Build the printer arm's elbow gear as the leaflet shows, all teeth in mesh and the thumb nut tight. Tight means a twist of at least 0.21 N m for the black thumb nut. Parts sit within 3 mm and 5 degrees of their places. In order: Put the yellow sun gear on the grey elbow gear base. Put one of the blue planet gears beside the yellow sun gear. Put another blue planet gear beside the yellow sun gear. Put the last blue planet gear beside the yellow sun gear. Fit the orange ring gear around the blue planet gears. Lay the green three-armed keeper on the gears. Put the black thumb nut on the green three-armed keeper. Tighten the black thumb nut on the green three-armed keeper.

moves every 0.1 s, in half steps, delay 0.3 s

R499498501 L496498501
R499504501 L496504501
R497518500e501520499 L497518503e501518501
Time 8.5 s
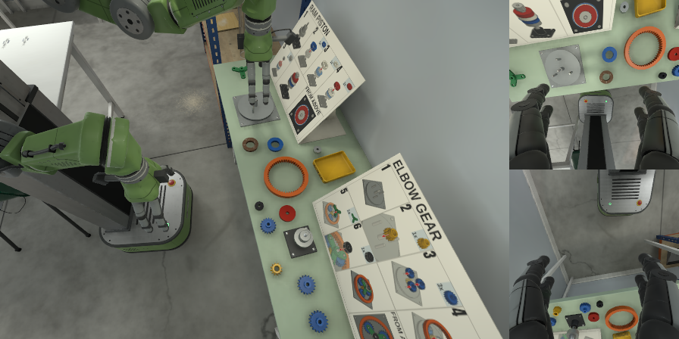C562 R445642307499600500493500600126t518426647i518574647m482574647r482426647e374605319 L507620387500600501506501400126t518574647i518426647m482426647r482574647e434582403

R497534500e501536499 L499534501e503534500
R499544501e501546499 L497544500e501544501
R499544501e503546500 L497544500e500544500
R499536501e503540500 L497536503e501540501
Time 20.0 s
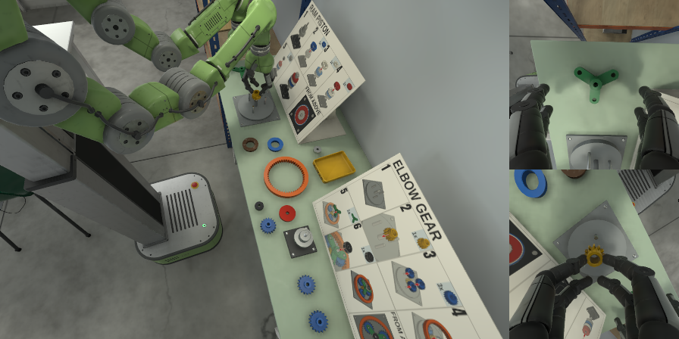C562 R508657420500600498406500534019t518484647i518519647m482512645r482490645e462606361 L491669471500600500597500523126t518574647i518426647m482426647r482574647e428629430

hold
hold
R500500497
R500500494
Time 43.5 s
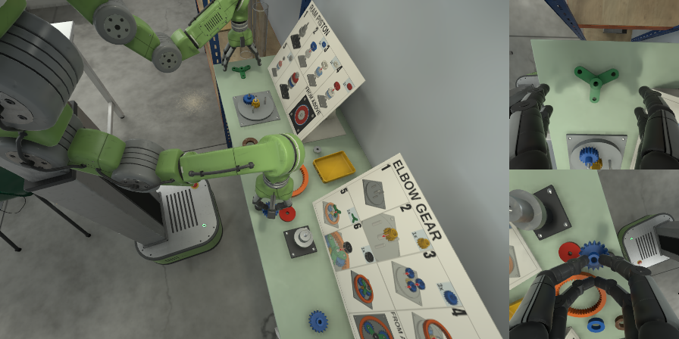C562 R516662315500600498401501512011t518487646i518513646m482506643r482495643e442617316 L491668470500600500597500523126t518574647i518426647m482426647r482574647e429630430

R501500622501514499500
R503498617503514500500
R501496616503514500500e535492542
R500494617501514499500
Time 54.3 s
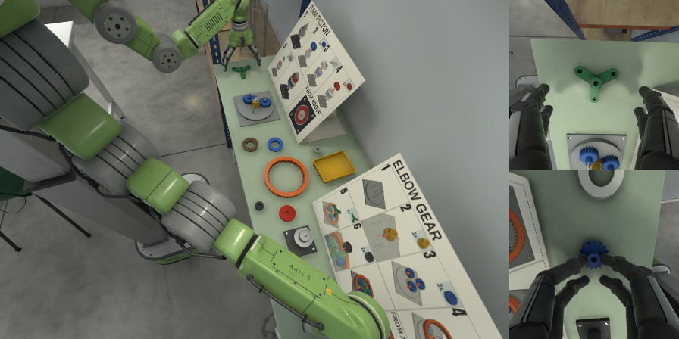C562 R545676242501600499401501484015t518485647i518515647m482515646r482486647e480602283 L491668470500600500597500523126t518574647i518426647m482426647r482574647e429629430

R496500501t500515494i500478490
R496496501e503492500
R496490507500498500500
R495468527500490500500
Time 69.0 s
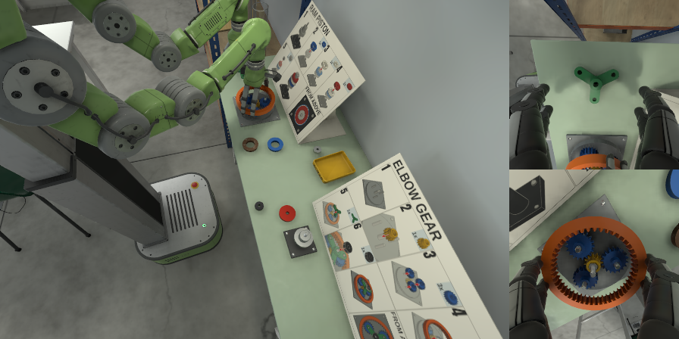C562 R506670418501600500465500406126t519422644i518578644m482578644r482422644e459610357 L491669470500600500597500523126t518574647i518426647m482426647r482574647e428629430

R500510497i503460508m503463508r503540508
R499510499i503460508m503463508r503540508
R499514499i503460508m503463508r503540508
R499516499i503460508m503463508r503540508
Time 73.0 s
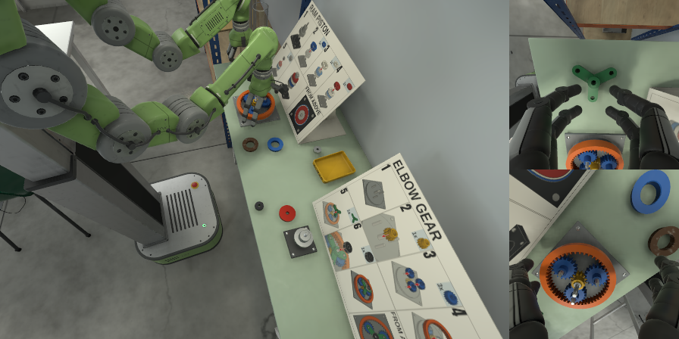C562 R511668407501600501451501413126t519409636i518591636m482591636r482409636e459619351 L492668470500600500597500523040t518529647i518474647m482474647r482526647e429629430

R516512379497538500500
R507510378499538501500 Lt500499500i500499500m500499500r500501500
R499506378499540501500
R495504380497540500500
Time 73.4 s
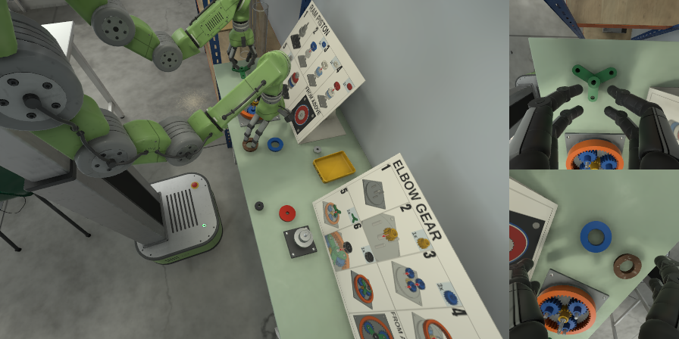C562 R517668382501600501429501429126t519409636i518591636m482590636r482409636e457624337 L492668470500600500597500523035t518526647i518476647m482476647r482524647e429629430

R490504398497536500500
R486504419497530500500
R484502432497526503500
R484500438497524503500
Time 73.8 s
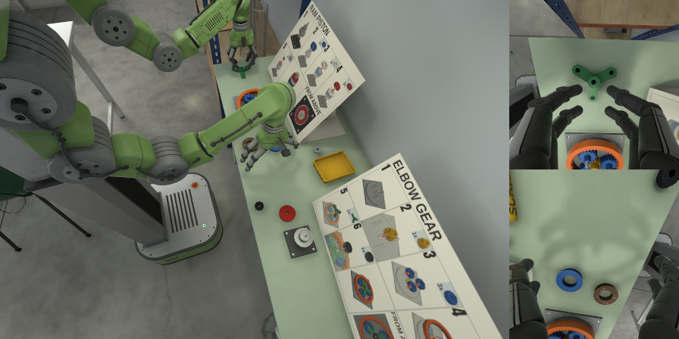C562 R517670353501600501410501456126t519409636i518591636m482590636r482409636e449627325 L492668470500600500597500523035t518525647i518475647m482475647r482525647e429629430

R488496447497520500500
R488496459499516499500
R491498465500514500500
R491498465499512501500
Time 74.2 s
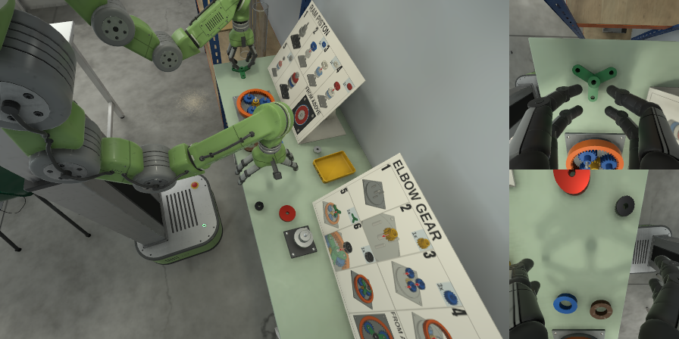C562 R514670338500600500403500474126t519409636i518591636m482590636r482409636e443628320 L493668470500600500597500523035t518525647i518475647m482475647r482525647e429629430

R489500466499512501500
R489502466500514500500
R486500466500514500500
R485500464499514501500
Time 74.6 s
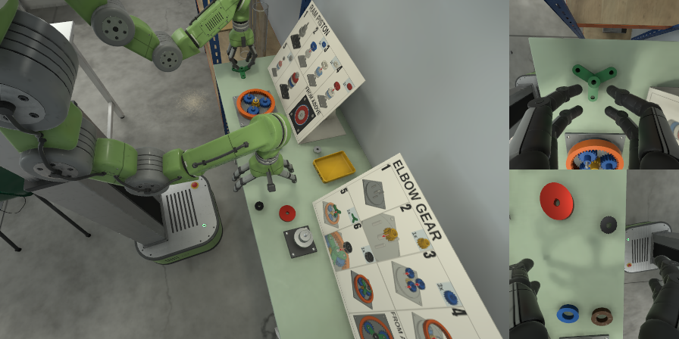C562 R512669331500600500401500485126t519409636i518591636m482590636r482409636e440629318 L492668470500600500597500523035t518525647i518475647m482475647r482525647e429629430

R485498462497516500500
R485500464500514500500
R490500479500508500500
hold
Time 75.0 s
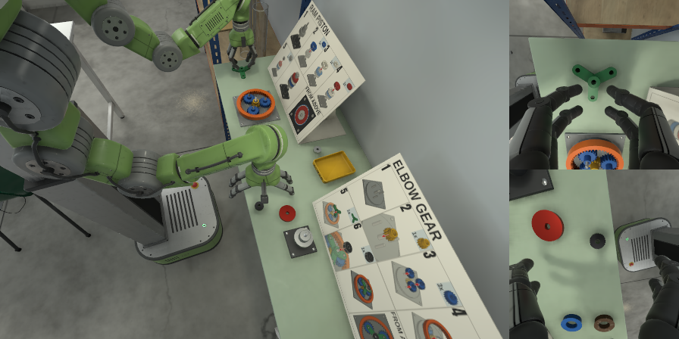C562 R509670323500600500400500496126t519409636i518591636m482590636r482409636e437629317 L492668470500600500597500523035t518525647i518475647m482475647r482525647e429629430

hold
hold
R499498499
L497502500e500490500
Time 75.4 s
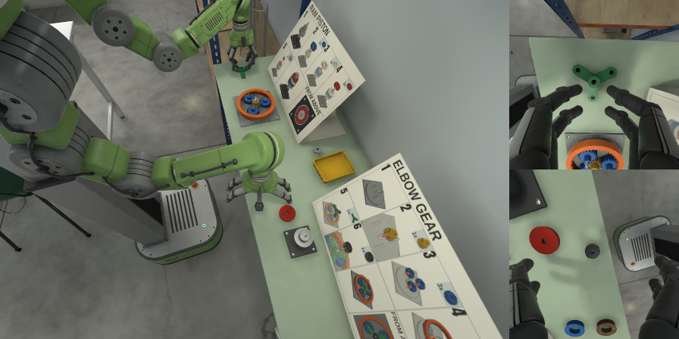C562 R507670319500600500400500501126t519409636i518591636m482590636r482409636e435629316 L492668470500600500597500523035t518525647i518475647m482475647r482525647e429629430

L497518500500504500500
L496536501500508500500
L497542500500508500500
L500534500
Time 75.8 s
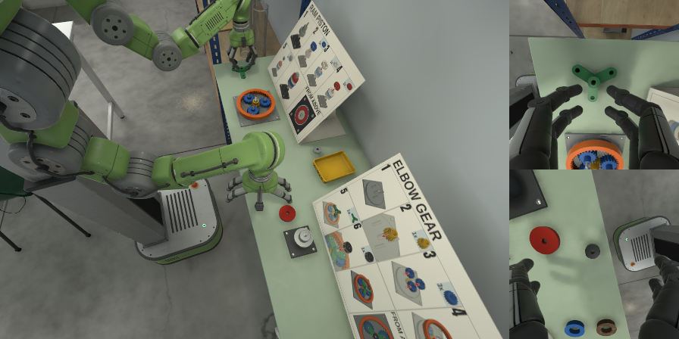C562 R507669319500600499400500501126t519409636i518591636m482590636r482409636e435629316 L493669470499600500597500522035t518525647i518475647m482475647r482525647e429628430

L499520499
hold
hold
hold
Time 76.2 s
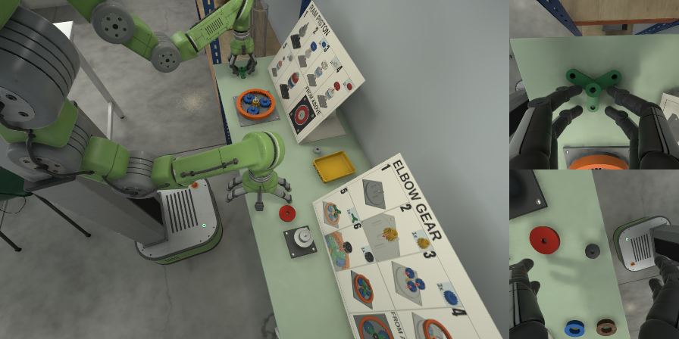C562 R508670319500600499400500501126t519409636i518591636m482590636r482409636e435628316 L492677470499600500598501518035t518525647i518475647m482475647r482525647e428629429

L497500500t500497500i500503500m500503500r500497500
L496502499t500492500i500508500m500509500r500491500
L497502497t500491500i500509500m500509500r500491500
Lt500495499i500509498m500508498r500492498
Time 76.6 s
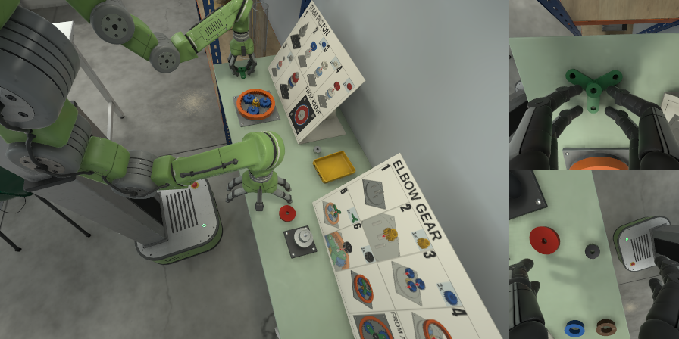C562 R507670319500600499400500501126t519409636i518591636m482590636r482409636e435628316 L492677470499600500598501518035t518525647i518475647m482475647r482525647e428629429

Lt500490496i500516494m500516494r500484494
L499502499t500484492i500523489m500522489r500478489
Lt500485493i500522490m500518491r500482491
Lt500484493i500523490m500512494r500488494
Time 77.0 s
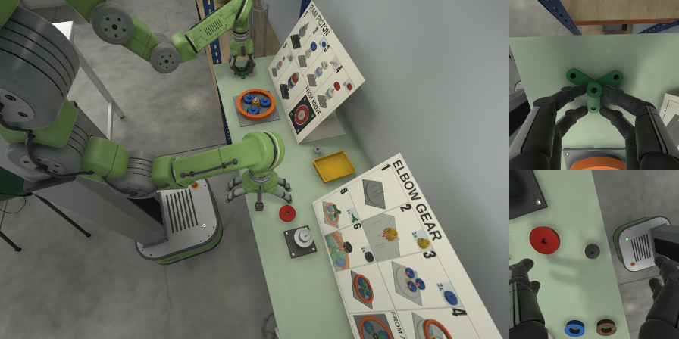C562 R507670319500600499400500501126t519409636i518591636m482590636r482409636e435628316 L492678470499600501598501518021t518518646i518482646m482484646r482516646e427629429

L499496499t500489497i500516495m500505499r500495499
L500492494500502500500t500494499i500510498m500499502r500501502
L505482470500508500500i500510497m500499501r500501501
L511472442500514500500
L517462420500518500500t500492497
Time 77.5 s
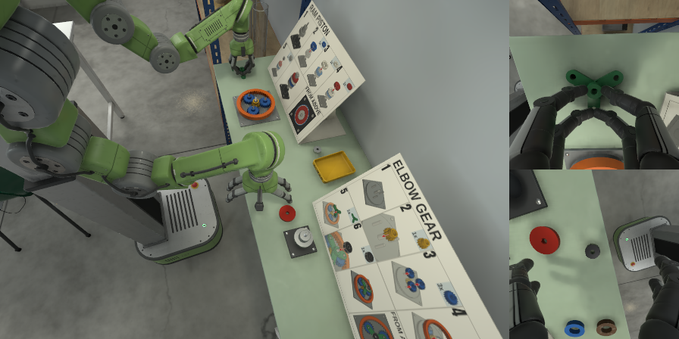C562 R508670319500600499400500501126t519409636i518591636m482590636r482409636e435628316 L492678470499600500598501518018t518517645i518483645m482494642r482506642e427629429

L520458408500522500500t500490496i500513495m500503498r500497498
L521460404500524500500t500489495i500515494m500506497r500494497
L524464404499524501500t500487495i500518493m500508497r500492497
L525464406499524501500t500486494i500520491m500509496r500491496
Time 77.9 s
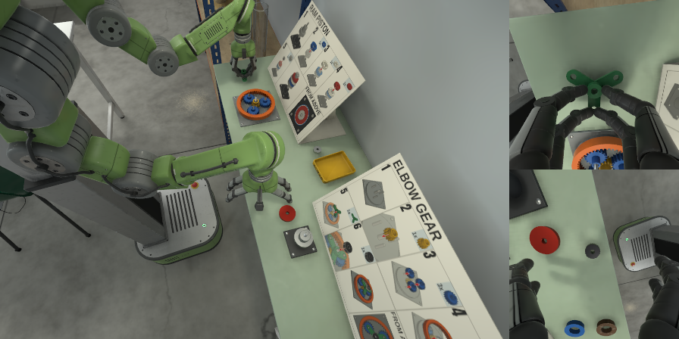C562 R508670319500600499400500501126t519409636i518591636m482590636r482409636e435628316 L495672458499600501600500509019t518518646i518483646m482493643r482507643e427630425

L523464406497524500500t500485494i500523490m500511495r500489495
L520466406497524500500t500484493i500524489m500512494r500488494
L517470411500522500500
Re501502501 L514484431500518500500i500523490e506470477
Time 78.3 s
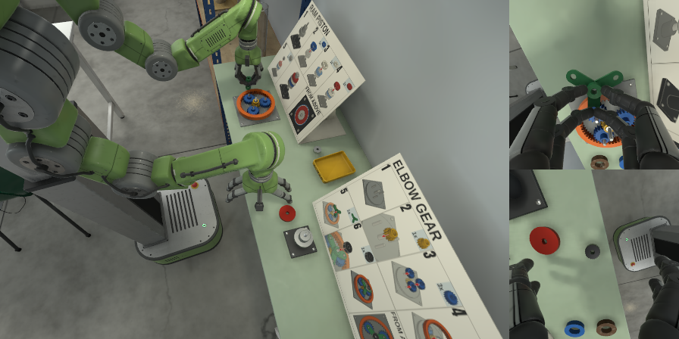C562 R508670319500600499400500501126t519409636i518591636m482590636r482409636e435628316 L500664437499600501600501490018t518517646i518483646m482494642r482506642e430628418

Re503504500 L511498451497512500500t500486495i500520492m500508496r500492496e504478485
L506502475497506500500t500485494i500522491m500510495r500490495
Lt500486495i500520492m500508496r500492496
Lt500488495i500517493m500506497r500494497
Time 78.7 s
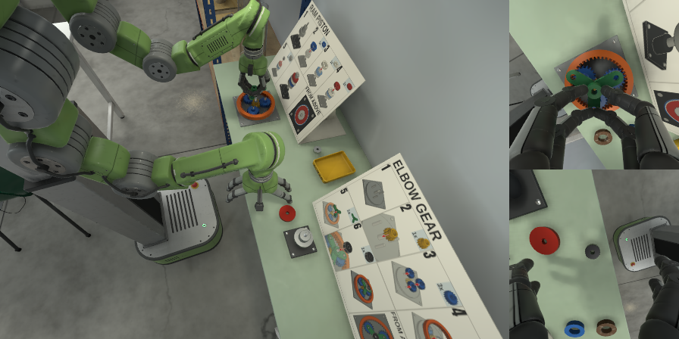C562 R507670319500600499400500501126t519409636i518591636m482590636r482409636e435629316 L505658419499600502597501474017t518517646i518484646m482494642r482506642e432623412

L497498500t500493498i500510497m500499501r500501501
L497500500
L499504501
L501510504
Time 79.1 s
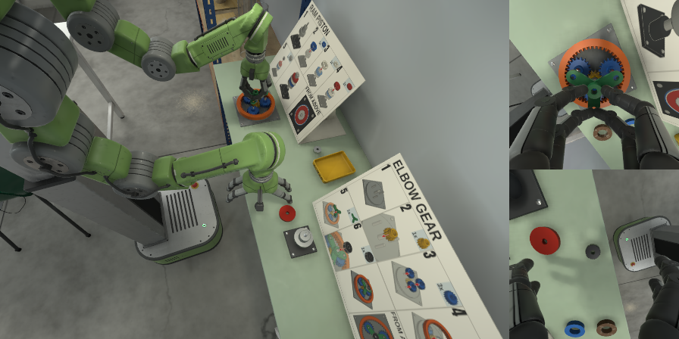C562 R508670319500600499400500501126t519409636i518591636m482590636r482409636e435629316 L506659415499600500596501472017t518517646i518484646m482494642r482506642e432622411

L501512504500502497500
L499512501
L496514501500500500500
L497518500i500511496m500501499r500499499
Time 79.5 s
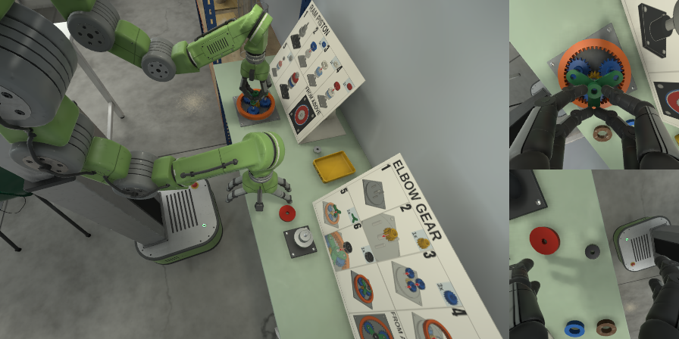C562 R507670319500600499400500501126t519409636i518591636m482590636r482409636e435629316 L506660416499600500596501472018t518517647i518483646m482493644r482507644e432622411

L497516500
L499512499
L499512501
L497514500
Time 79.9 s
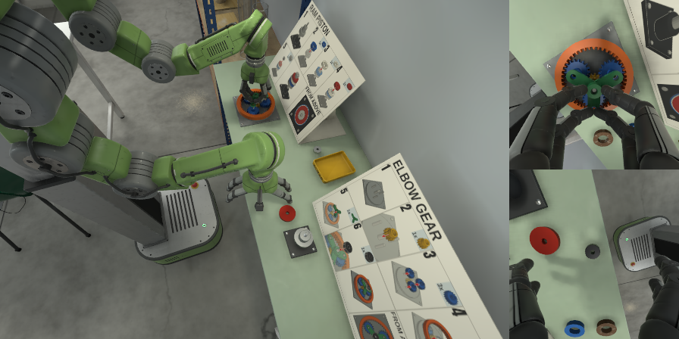C562 R508670319500600499400500501126t519409636i518591636m482590636r482409636e435629316 L506664416499600500596501471018t518517647i518483646m482493643r482507643e432624411

hold
Lt500493497i500512496m500502499r500498499
L497506500t500490496i500514495m500504498r500496498
Lt500489495i500517493m500506497r500494497
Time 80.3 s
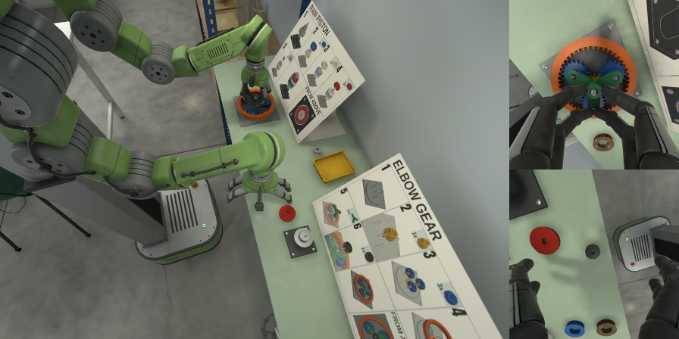C562 R508670319500600499400500501126t519409636i518591636m482590636r482409636e435629316 L506667416500600500596500471018t518517646i518483646m482493643r482507643e431625411

Rt500504503i500498502m500498502r500504503 L497504500t500491497i500514495
R500502500t500510507i500492506m500492506r500509507 Lt500497499i500505499m500501500r500499500
R500504497501502499500t500514508i500488508m500488508r500513508 L496502501t500501500i500499500m500499500r500501500
Rt500513508i500487508m500487508r500514508 Lt500502500i500498500m500498500r500502500
Rt500510504i500488506m500487506r500514505 L496500501t500502500i500498500m500497500r500503500
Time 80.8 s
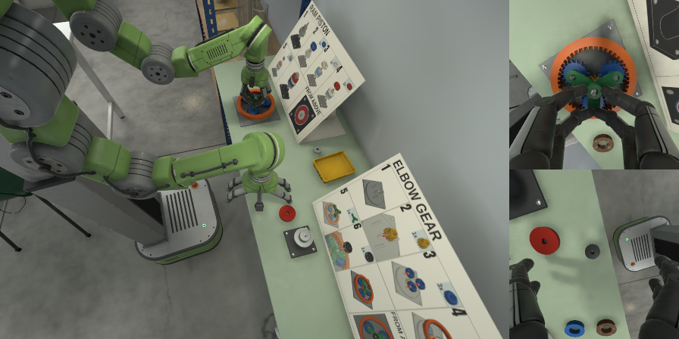C562 R507670319500600499400500501126t519410636i518590636m482590636r482410636e435629316 L506667416500600501596500471018t519517646i518483646m482494642r482506642e431625411

Rt500507502i500489504m500488503r500511503 L497500503t500503500i500497500m500497500r500503500
Rt500505501i500490502m500490502r500510501 Lt500506500i500494500m500491501r500509501
Rt500503501i500489501m500489501r500511501 L499496501t500507501i500492501m500489503r500511503
Rt500504500i500488500m500488500r500512500 L497488500t500507501i500492501m500489503r500511503
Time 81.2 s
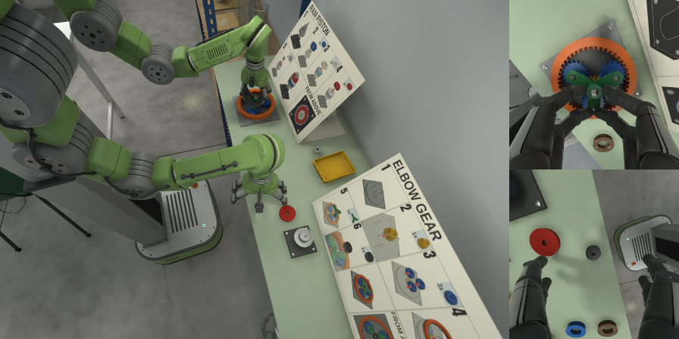C562 R508670319500600500400500502126t519425646i518577645m482576645r482425645e435629316 L506667416500600501596500471021t518519646i518481646m482492643r482508643e431625411

Rt500506500i500488500m500489500r500512500 L497472506t500502501i500497501m500492503r500508503
Rt500510500i500489500m500489500r500511500 L493460518t500499500i500501500
Rt500510500i500488500m500488500r500512500 L478468552t500497500m500497501r500503501
Rt500509500i500488500m500489500r500512500 L465484584i500502500
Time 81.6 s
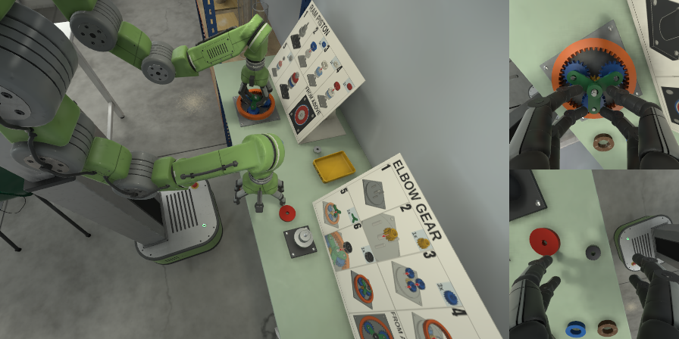C562 R508670319500600500400500502115t519431647i518563647m482562647r482439647e434629316 L506666416500600500596500471035t518526647i518475646m482481645r482519645e431625412

Rt500508500i500488500m500489500r500512500 L455490603
Rt500509500i500488500m500488500r500512500 L450492607
Rt500509500i500488500m500488500r500512500 L449496608
Rt500510500i500488500m500488500r500512500 L452498605
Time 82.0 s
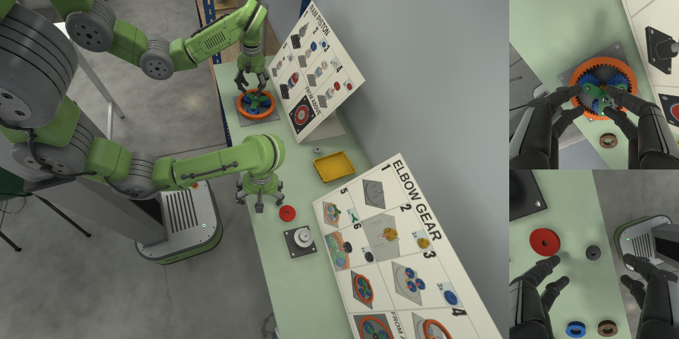C562 R508670319500600500400500502092t519442647i518550647m482550647r482451647e434629316 L503660424500600500596500471034t518524647i518475646m482477647r482523647e429623415

Rt500510500i500494500m500494500r500505500 L461498589
Rt500509500i500495500m500495500r500505500 L472498566
Rt500511500i500496500m500496500 L487498535
Rt500505500i500498500m500498500r500502500 L496498510
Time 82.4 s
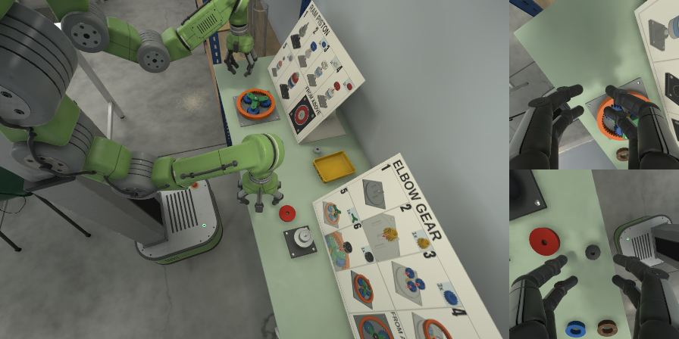C562 R508670319500600500400500502064t519455647i518534647m482535647r482467647e434629316 L491659451500600499596500471032t518524647i518476647m482476647r482523647e424622422

Rt500507499i500489498m500488498r500511498
Rt500503500i500499500m500499500r500501500
Rt500504499i500496499m500496499r500503499
Rt500503500i500504501m500504501r500495501
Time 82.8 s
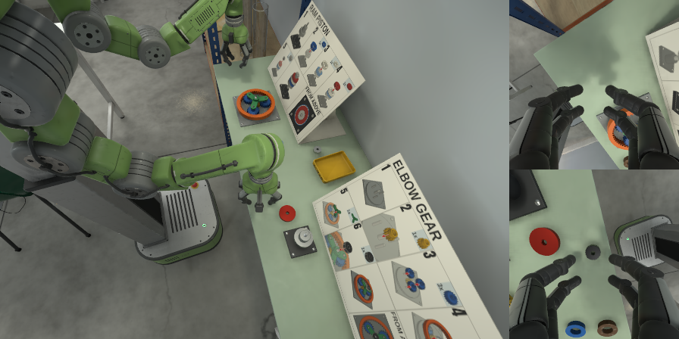C562 R508670319500600500400500502047t519467647i518529647m482529647r482472647e434629316 L488659460500600500596500471032t518524647i518476647m482476647r482523647e423621424

R500510500
R501530499
R501540499i500501500m500501500
R499536499
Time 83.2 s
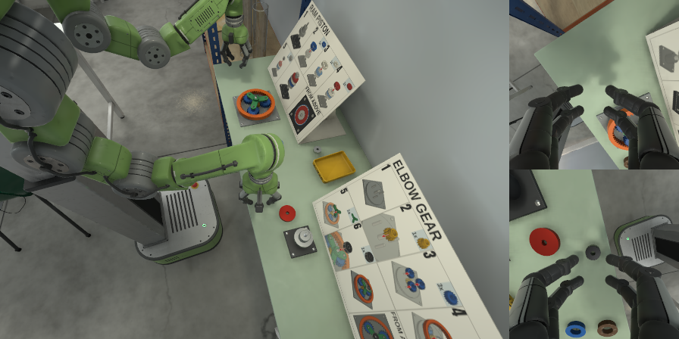C562 R508670319500600500400500502039t519471646i518525646m482525646r482475646e434629316 L488658460500600500596500471032t518524647i518476647m482476647r482523647e423621424

R497524497499500499500
R499510499
hold
hold
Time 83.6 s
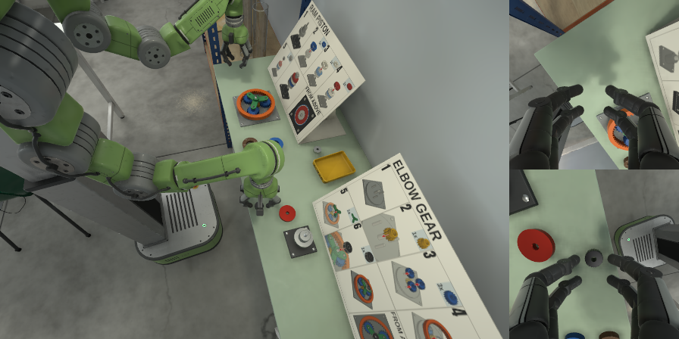C562 R508678319500600500400500502040t519472647i518528647m482528647r482472647e434632316 L488658460500600500596500471032t518524647i518476647m482476647r482523647e423621424

hold
R497500503t500506500i500494500m500494500r500506500
R497502506t500511500i500489500m500488500r500512500
R497502503t500503499i500495499m500495499r500505499
Rt500509497i500487496m500487496r500514496
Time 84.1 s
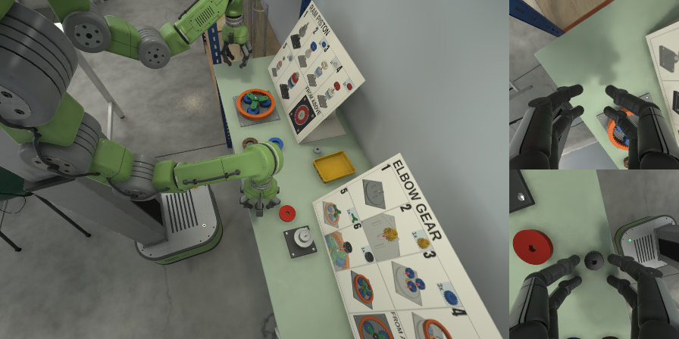C562 R508679319501600499400501502040t519472647i518528647m482528647r482472647e433632316 L488658460500600500596500471032t518524647i518476647m482476647r482523647e423621424

Rt500501500i500499500m500496500r500504500
R497500500t500505499i500494499m500494499r500506499
Rt500511497i500485495m500489496r500511496
Rt500517493i500475489m500480490r500520490
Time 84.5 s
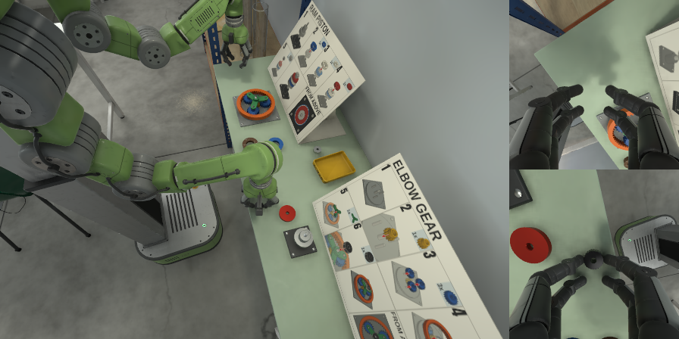C562 R508680319501600499400501502026t519479646i518520646m482518646r482481646e433632316 L488658460500600500596500471032t518524647i518476647m482476647r482523647e423621424

R499496499m500483492
R499490501500498500500t500518493i500475490m500488495r500512495
R497476517500486500500
R497464537500472500500
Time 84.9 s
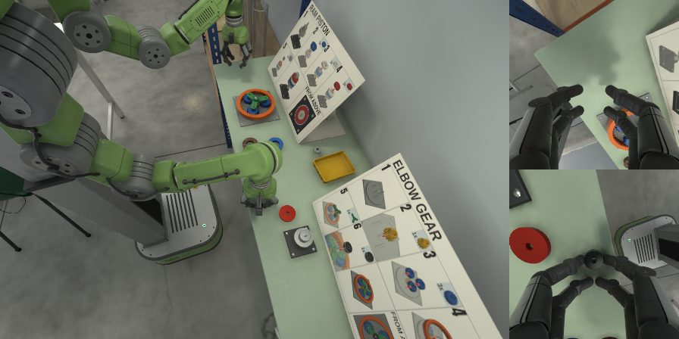C562 R508680319501600499400501502023t519481646i518519646m482506642r482494642e433632316 L488658460500600500596500471032t518524647i518476647m482476647r482523647e423621424

R496468565500456500500t500517494r500511495
R495480586499442501500t500515494i500477490m500490495r500509495
R493486596501436501500i500478492m500492496r500508496
R494484600501434501500t500514495i500479493m500493497r500507497
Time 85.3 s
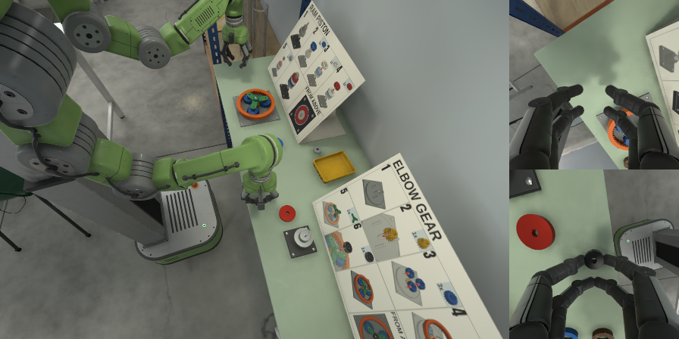C562 R508675323501600499400501491022t519482646i518519646m482505642r482494642e434631316 L488658460500600500596500471032t518524647i518476647m482476647r482523647e423621424

R496484599501434501500t500513495i500480493m500494497r500506497
R497484598503434500500i500481493m500495498
R497484598503432500500t500512496i500482493r500505498
R494484595503434500500t500511496m500496498r500504498
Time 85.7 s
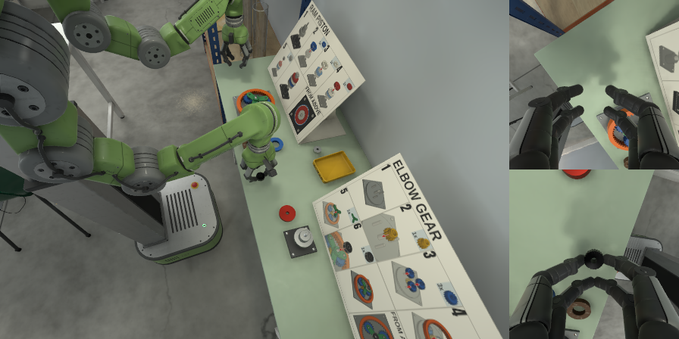C562 R507671344500600499415499447022t519481646i518520647m482506642r482494642e438629320 L488659460500600500596500471032t518524647i518476647m482476647r482523647e423621424

R490482596503434500500i500483493
R490482599503434500500i500484494m500497498r500503498
R490484599503434500500m500497499r500503499
R490484596503434500500t500511496
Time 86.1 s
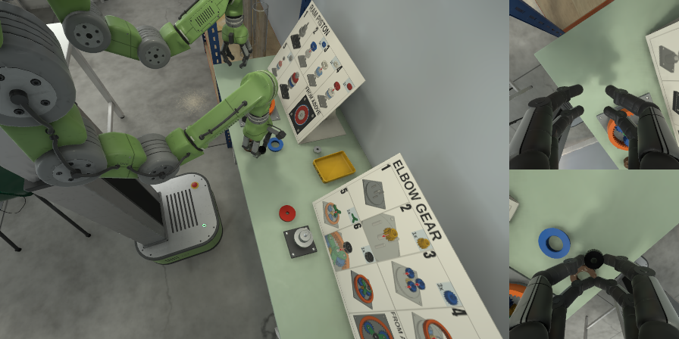C562 R507668365500600499452499413023t519481646i518519647m482506643r482494643e444625326 L488659460500600500596500471032t518524647i518476647m482476647r482523647e423621424

R492486595503434500500i500483494m500496499r500504499
R493486596503434500500
R493486599503434500500
R492486595501436499500
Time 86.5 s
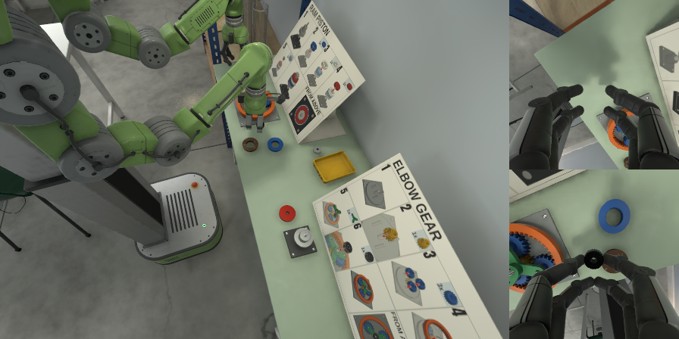C562 R506665387500600499500499400023t519481646i518519647m482506643r482493643e450621337 L488659460500600500596500471032t518524647i518476647m482476647r482523647e423621424

R493486576503448497500i500485494m500497498r500503498
R495488555503462500500
R498492527503480500500
R500496506
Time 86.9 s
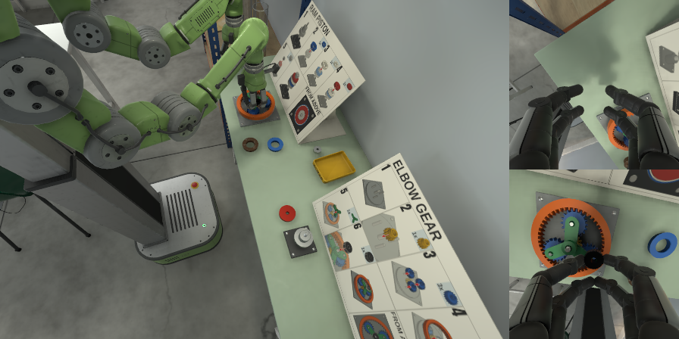C562 R504663409500600499548499412023t519481647i518519647m482506643r482493643e456614351 L488659460500600500596500471032t518524647i518476647m482476647r482523647e423621424

Ri500483494m500496498r500504498
R500498497503500500500
Rt500512496i500482494m500495498r500505498
hold
